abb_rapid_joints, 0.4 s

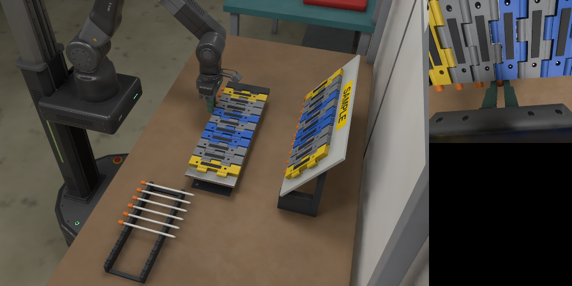R joints -4 36 97 0 47 4, 505 -32 74, 0 0 -100, 0 -100 0, 12. Torso joints 480. Base. Camera 863 -1085 1009, -22 67 -70, 95 30 -1
MoveAbsJ [-4.3,35.8,97.0,-0.1,47.3,4.4], vmax, fine, tool0;
g_MoveTo 11.7;
Set_torso [480.0];
Set_base [0.0,0.0,0.0];

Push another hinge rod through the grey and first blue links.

MoveAbsJ [-4.3,35.7,97.0,-0.1,46.9,4.5], vmax, fine, tool0;
g_MoveTo 25.0;
Set_base [0.2,0.2,0.0];
